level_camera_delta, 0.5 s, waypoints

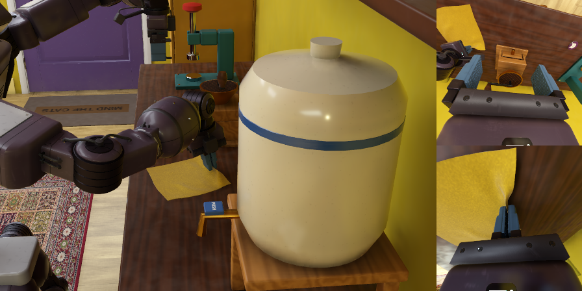R -20 689 1280, 17 98 8, 89 -19 42, 3. L -161 437 1457, 0 100 0, -10 0 100, 94. Camera 1617, 0 45 90, 100 0 0

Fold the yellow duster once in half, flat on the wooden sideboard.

R458483480519500461501 L500501500
